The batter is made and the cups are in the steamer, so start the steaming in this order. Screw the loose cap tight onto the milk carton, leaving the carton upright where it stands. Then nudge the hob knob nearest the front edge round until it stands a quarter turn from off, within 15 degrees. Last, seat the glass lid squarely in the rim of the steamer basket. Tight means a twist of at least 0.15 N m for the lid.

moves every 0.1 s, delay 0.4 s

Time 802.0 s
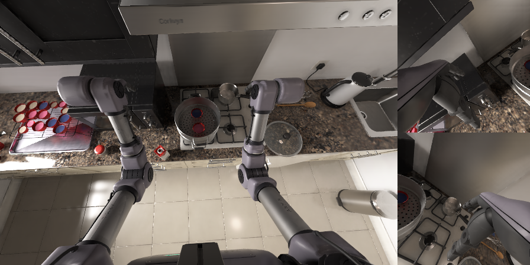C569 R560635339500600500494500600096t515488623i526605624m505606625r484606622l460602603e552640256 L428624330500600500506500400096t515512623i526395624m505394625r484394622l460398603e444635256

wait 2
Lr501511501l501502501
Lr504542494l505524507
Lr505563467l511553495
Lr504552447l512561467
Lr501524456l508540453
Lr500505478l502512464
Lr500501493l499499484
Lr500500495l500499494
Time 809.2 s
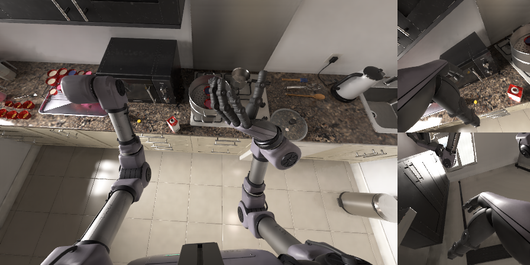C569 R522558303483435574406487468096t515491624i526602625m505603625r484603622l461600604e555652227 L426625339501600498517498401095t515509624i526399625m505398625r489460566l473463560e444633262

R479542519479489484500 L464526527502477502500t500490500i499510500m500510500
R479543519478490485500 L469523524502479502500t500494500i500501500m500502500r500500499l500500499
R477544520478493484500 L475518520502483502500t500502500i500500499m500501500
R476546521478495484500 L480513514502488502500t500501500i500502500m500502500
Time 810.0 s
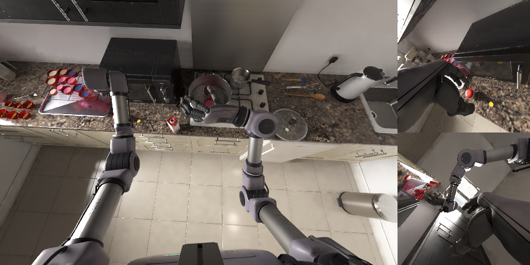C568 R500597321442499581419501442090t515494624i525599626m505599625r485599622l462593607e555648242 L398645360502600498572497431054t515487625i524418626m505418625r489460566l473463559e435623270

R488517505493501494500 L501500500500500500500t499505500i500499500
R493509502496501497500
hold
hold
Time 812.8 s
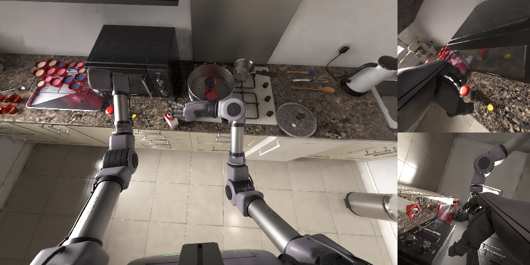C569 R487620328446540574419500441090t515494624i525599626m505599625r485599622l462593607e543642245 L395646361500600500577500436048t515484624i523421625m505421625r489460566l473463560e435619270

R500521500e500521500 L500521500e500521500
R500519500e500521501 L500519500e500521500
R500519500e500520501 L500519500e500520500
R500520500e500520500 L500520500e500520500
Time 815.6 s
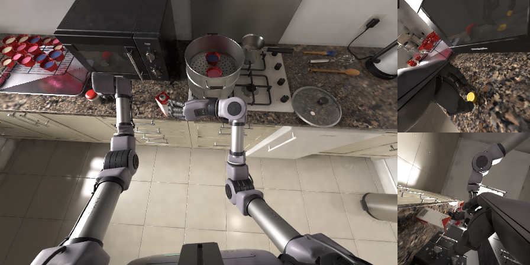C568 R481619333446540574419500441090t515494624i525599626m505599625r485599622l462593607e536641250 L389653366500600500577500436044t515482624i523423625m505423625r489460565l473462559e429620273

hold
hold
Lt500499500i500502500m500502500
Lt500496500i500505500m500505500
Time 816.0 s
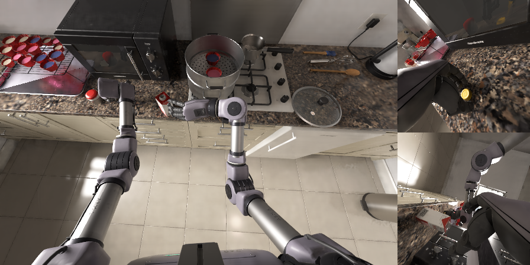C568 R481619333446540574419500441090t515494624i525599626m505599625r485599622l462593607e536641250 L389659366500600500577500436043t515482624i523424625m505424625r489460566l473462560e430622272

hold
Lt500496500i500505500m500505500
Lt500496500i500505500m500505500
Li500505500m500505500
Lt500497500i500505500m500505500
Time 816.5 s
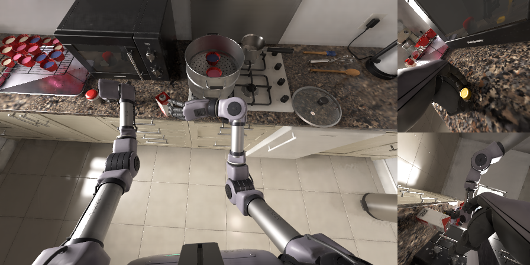C568 R481619333446540574419500441090t515494624i525599626m505599625r485599622l462593607e536641250 L389660365500600500577500436039t515480624i523427625m505427625r489460566l473462560e430622272

Lt500496500i500505500m500505500
Li500505500m500505500
Lt500496500i500505500m500505500
Lt500501500i499505500m500500499
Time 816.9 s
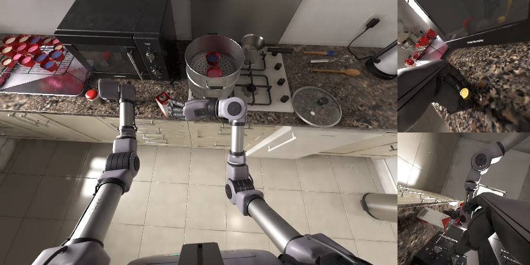C568 R481619333446540574419500441090t515494624i525599626m505599625r485599622l462593607e536641250 L389660365500600500577500436029t515476624i522432625m505433625r489460566l473462560e430622272

L500500500
Lt501491498i500503499m500505498r500500499l500500499
Lt502481495i500506497m500509497r500500497l500500497
Lt502483496i500505498m500507498
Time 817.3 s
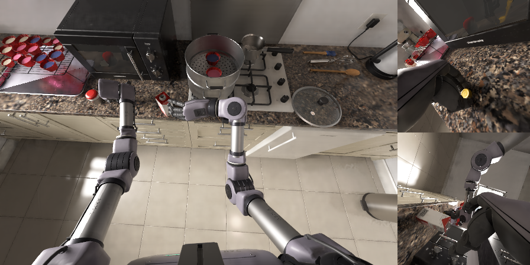C568 R481619333446540574419500441090t515494624i525599626m505599625r485599622l462593607e536641250 L389660365500600500577500436022t515475625i522438626m505437626r489460566l473462560e430622272

Lt501484496i500506498m500507498r500500497
Lt501484496i499507498m500508497r500500497l500500498
L500497500l500500498
L500492500r500500497l500500498
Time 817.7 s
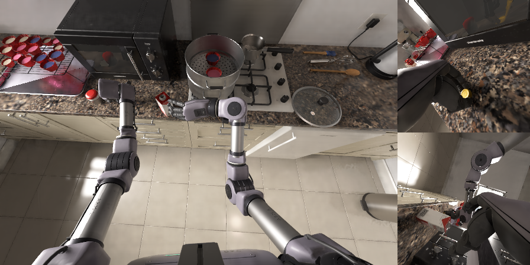C568 R481619333446540574419500441090t515494624i525599626m505599625r485599622l462593607e536641250 L389660365500600500577500436020t515473624i522439625m505438625r489460565l473462558e430622272

L499483501r500500497l500500498
L498474500
L498463500r500499497l500499498
L500454501
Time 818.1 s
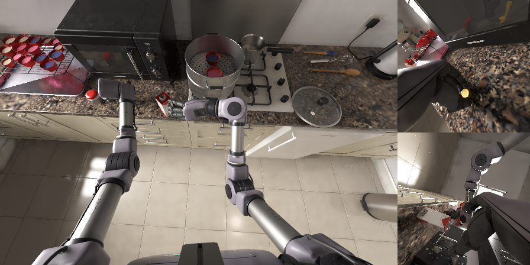C568 R481619333446540574419500441090t515494624i525599626m505599625r485599622l462593607e536641250 L389659365500600500577500436020t515473624i522439625m505437625r489460561l473462556e430622272

L501450501t502483495i499508497m500510496l500499498
L501451501t502481495i499509497m500511496r500499499l500499498
L501454500t502479494i499510497m500512495
L501458500t502480494i499509497m500511495r500499499l500499499
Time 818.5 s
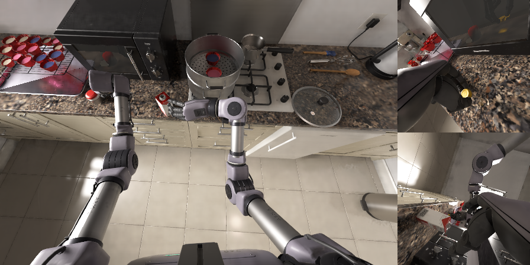C568 R481619333446540574419499441090t515494624i525599626m505599625r485599622l462593607e536641250 L388646365500600500577500436020t515473624i522439625m505437625r488459558l473462554e429620273

L501467500t501484496i500506498m500509496r500499499l500499499
L501478500
L501490500
L500497500
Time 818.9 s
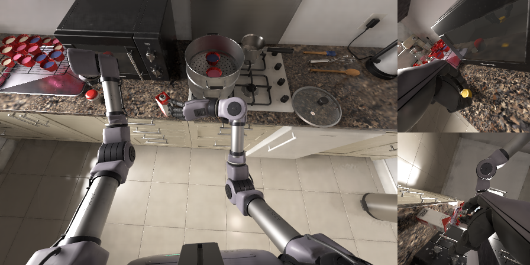C568 R481619333446540574419500441090t515494624i525599626m505599625r485599622l462593607e536641250 L388625366500600500577500436019t515473624i522439625m505438625r488458556l472461551e428613278

hold
hold
hold
B492499500
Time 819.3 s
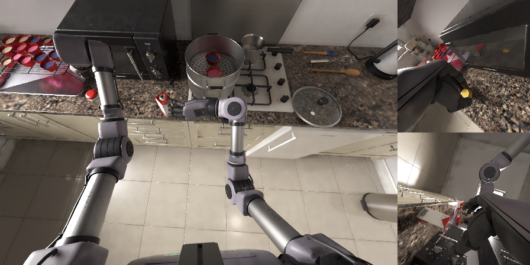C568 R481619333446540574419500441090t515494624i525599626m505599625r485599622l462593607e536641250 L389617366500600500577500436019t515473624i522439625m505438625r488457556l472460551e428608281

B477498500
B462498500
B456498500
B461498501
B475498501
hold
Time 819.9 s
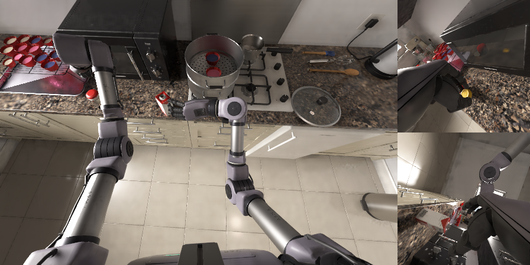C569 R483619328446540574419500441090t515494624i525599626m505599625r485599622l462593607e539642244 L391617360500600500577500437019t515473624i522439625m505438625r488457556l472460551e431609275

hold
hold
hold
hold
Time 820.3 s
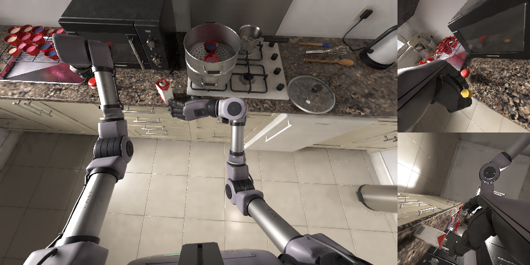C569 R483620328445540573420499441090t515494624i525599626m505599625r485599622l462593607e539642246 L390618360500600500578500437019t515473624i522439625m505438625r488457556l472460551e430609277

hold
hold
R497504504 L506500500500499500500
R494510508 L514501501500497500500
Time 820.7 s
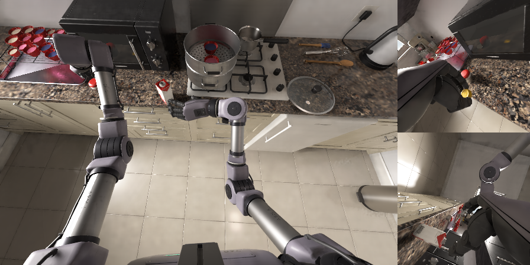C568 R482619329445540574420500441090t515494624i525599626m505599625r485599622l462593607e539642247 L390618361500600500578500437019t515473624i522439625m505438625r488457556l472460551e430609277

R489517515500499500500 L526501503500494500500
R485522522 L536501504500491500500
R481528527501499500500 L541502504500490500500t502483495m500510496
R479532529501499500500 L541503504500490500500t502480494i499507498m500511495
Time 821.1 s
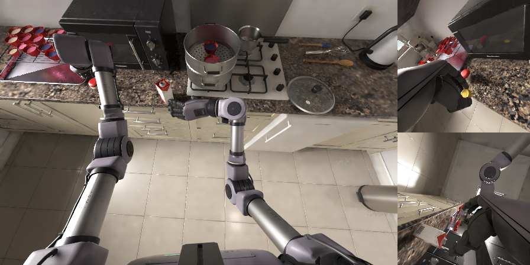C568 R482620329445540574420500441090t515494624i525599626m505599625r485599622l462593607e538642247 L391618361500600500578500437019t515473624i522439625m505438625r488457556l472460551e431609277

R479532529500499500500 L540502504500490500500t502479494i499508498
R479530528500499500500 L541501505500490500500t502477493i499509497m500512494
R479528528 L543501506499490500500
R478525527501500500500 L544501505499490500500
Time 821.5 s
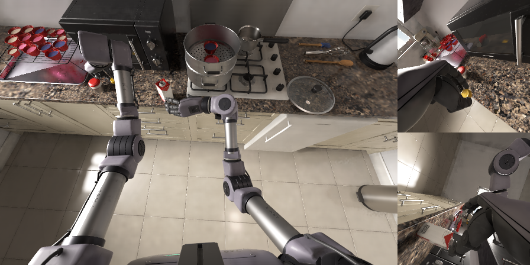C568 R475629338444540573420500439090t515494624i525599626m505599625r485599622l462593607e536639250 L405619362500600500585500447019t515473624i522439625m505438625r488457556l472460551e442608279

R478520526 L543501504500490500500
R480515524500500500500 L540502504500490499500
R484511520 L540502504500490499500
R487508516 L540501504500490500500
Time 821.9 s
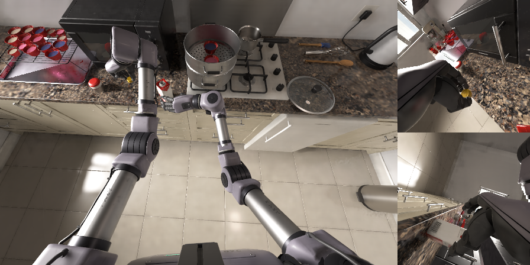C568 R466643350443540572422499438090t515494624i525599626m505599625r485599622l462593607e533633259 L423619364500600500592500460019t515473624i522440625m505438625r488457556l472460551e455604280

R492506511 L537504504500492500500
R495504507 L530507503500493500500
R498502503 L517507501
L507505500500499499500
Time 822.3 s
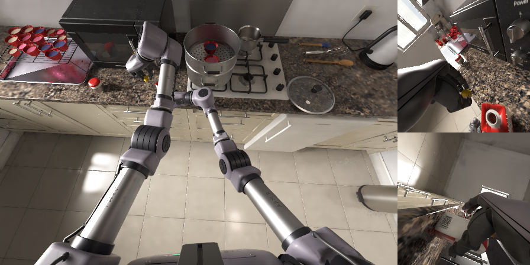C569 R457650361442539572422499437090t515494624i525599626m505599625r485599622l462593607e531623270 L441620366500600500597500475019t515473624i522440625m505438625r488457556l472460551e465596282

hold
L500501500
hold
Rt500503500i500499500m500498500r500498500l501497501
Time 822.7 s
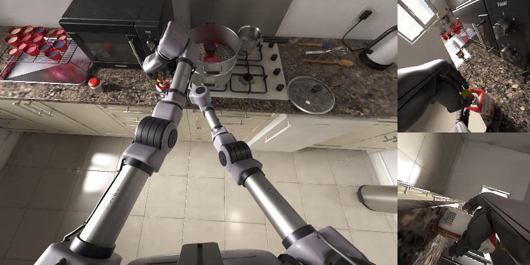C568 R455652364443539572422500438090t515494624i525599626m505599625r485599622l462593607e530616275 L453622367500600500599500485019t515473624i522440625m505438625r488457556l472460551e471588283

Rt500506500i500495500m500495500r500495500l501494502
Rt500506500m500495500l501494502
Rt500506500i500496500m500495500r500495500l501496500
Rt500506500i500496500m500495500r500495500l500498499
Rt500506500i500496500m500495500r500495500
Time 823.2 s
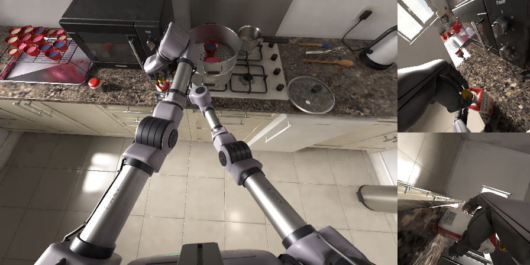C568 R455652364443539572422500438089t515495624i525599626m505599625r485599622l462592608e530617275 L454623367500600500599500485019t515473624i522440625m505438625r488457556l472460551e471588283

Rt500506500i500496500m500495500r500495500
Rt500506500i500496500m500495500r500495500l500498499
Rt500505500i500496500m500495500r500495500l501495500
Rt500505500i500496500m500495500r500495500l501494500
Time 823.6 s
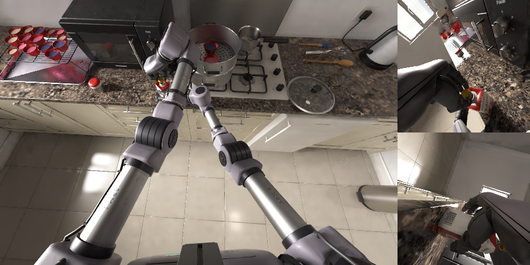C568 R455652364443539572422500438076t515502624i525593626m505593625r485593622l464583611e530617275 L454623367501600500599500485019t515473624i522440625m505438625r488457556l472460551e471588283

Rt499500500i500496500m500495500r500495500l501494500
Rt500499500i500496500m500495500r500495500l501495500
Ri500496500m500495500r500495500l500499500
Ri500495500m500495500r500495500
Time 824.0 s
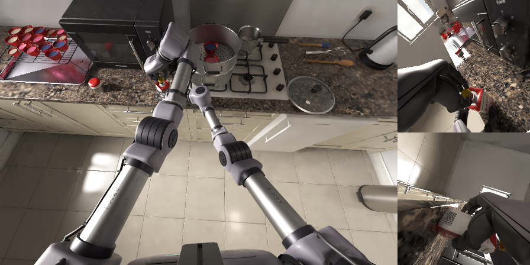C568 R455652364443539572422500438063t515509624i524588626m505586625r486586622l465581609e530617275 L454623367501600500599500485019t515473624i522440625m505438625r488457556l472460551e471588283

Ri500495500m500495500r500495500l500501500
Ri500495500m500495500r500495500
Ri500495500m500500499r500499500
Ri500495500m500501500r500501500
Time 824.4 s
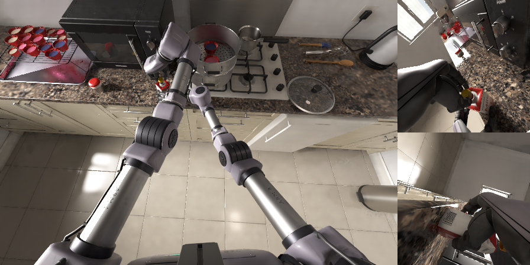C568 R455652364443539572422500438059t515508624i524583626m505580625r486580622l466576609e530617275 L454623367501600500599500485019t515473624i522440625m505438625r488457556l472460551e471588283

Ri499495500
Rt500506500i500498499m500499500r500499500l500499500
Rt500515499i500494499m500496499
Rt501524498i499490498m500494499r500497500l500498500
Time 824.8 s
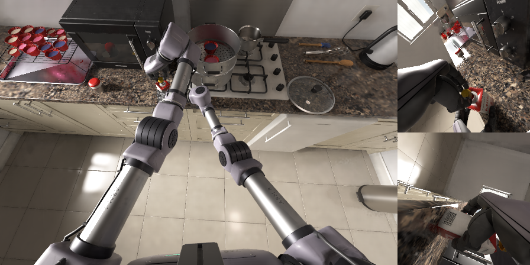C568 R455652364443539572422500438055t515507624i523577626m505577625r487576622l466577609e530617275 L454623367501600500599500485019t515473624i522440625m505438625r488457556l472460551e471588283

Rt502525497i499487498m500493499r500497499l500498500
Rt502525497i499486498m500492499r500496499 L501501500
Rl500497500 L501503501
Rt502525496 L501503502
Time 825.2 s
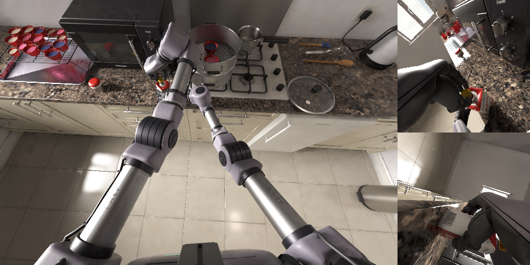C568 R455652364443539572422500438053t515509624i523576625m505577625r487577622l466577609e530617275 L454623367501600500599500485019t515473624i522440625m505438625r488457556l472460551e471588283

L500503501
L500504500
L499505500
L499505500
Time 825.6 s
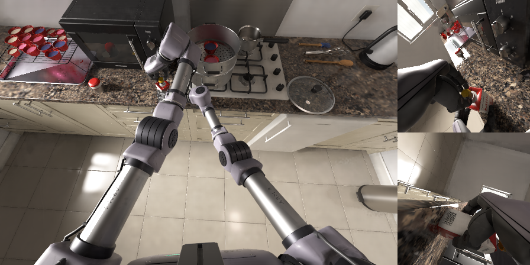C568 R455652364443539572422500438050t515510624i523575626m505576625r487576621l466576609e530617275 L454624368501600500599500485019t515473624i522440625m505438625r488457556l472460551e471587283

L500505500
L500506500
L500506500
L500506500
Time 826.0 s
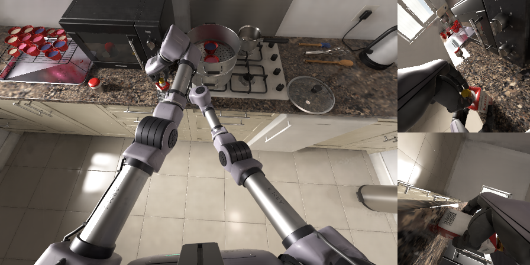C568 R455652364443539572422500438050t515510624i523575626m505576625r487576621l466575609e530617275 L454625368501600500599500485019t515473624i522440625m505438625r488457556l472460551e471588283

L501505500
L500500500
hold
hold
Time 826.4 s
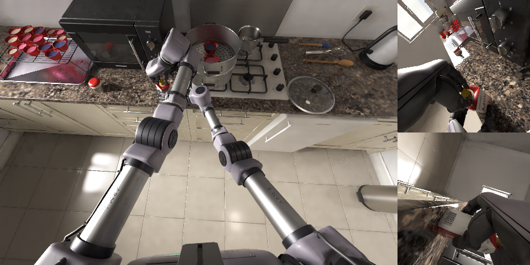C568 R455652364443539572422500438050t515510624i523575626m505576625r487576621l466575609e530617275 L454628368501600500599500485019t515473624i522440625m505438625r488457556l472460551e470588283

Li500508497m500513494
hold
hold
L502501500500515500500
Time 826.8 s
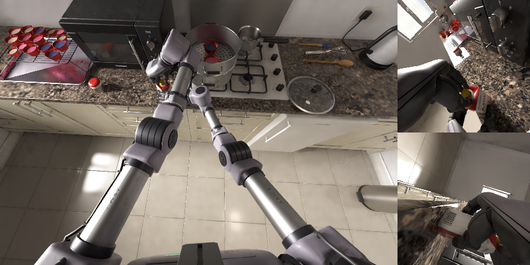C568 R455652364443539572422500438050t515510624i523575626m505576625r487576621l466575609e530617275 L454628368501600500599499485019t515473624i522440625m505438625r488457556l472460551e470588283

L502501500500530500500
L502501499500537501500
L501501499500543501500
L502501499500550500500
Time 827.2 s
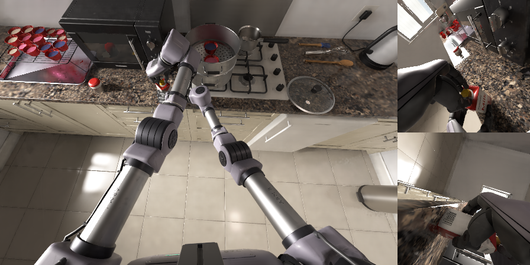C568 R455652364443539572422500438050t515510624i523575626m505576625r487576621l466575609e530617275 L454628368501600500599499485019t515473624i522439625m505438625r488457556l472460551e470588283

L501501498500552500500
L501501498501552500500
Rm500493498l499498500 L501501498501552500500
Ri499487497l499498500 L500501498500554500500
